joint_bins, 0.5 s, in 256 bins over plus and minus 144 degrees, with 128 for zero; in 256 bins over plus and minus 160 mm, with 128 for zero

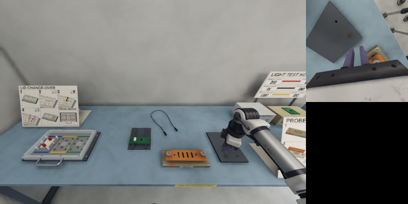R joints 96 87 -83 101 -91 98 -56, 592 -366 91, -1 0 -100, -88 48 1, 18. Torso joints 682. Base. Camera 258 2 611, 82 2 -57, 2 -100 0

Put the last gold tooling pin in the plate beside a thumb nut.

128 127 126 123 126 126 123 41 129 128 128 128
